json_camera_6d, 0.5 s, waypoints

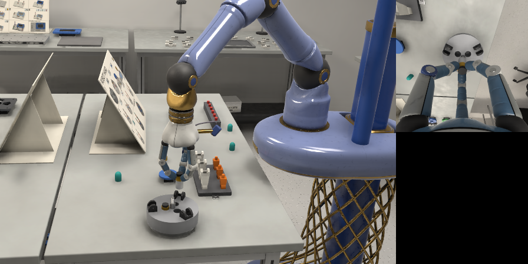R -46 106 1178, -4 92 40, -30 37 -88, 14, tips 0 -14 146, 13 8 146, -13 7 146. Base. Camera 1526, 4 -92 -39
{"arm": {"position": [-0.046, 0.106, 1.178], "rotation": [0.952, 0.153, -0.264, -0.303, 0.368, -0.879], "gripper": 0.014, "thumb": [0.000, -0.014, 0.146], "index": [0.013, 0.008, 0.146], "middle": [-0.013, 0.007, 0.146]}, "base": [0.000, 0.000, 0.000]}

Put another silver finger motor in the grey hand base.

{"arm": {"position": [-0.048, 0.132, 1.168], "rotation": [0.952, 0.155, -0.262, -0.302, 0.359, -0.883], "gripper": 0.000, "thumb": [0.000, -0.006, 0.141], "index": [0.002, 0.002, 0.140], "middle": [0.000, 0.000, 0.139]}, "base": [0.000, 0.000, 0.000]}
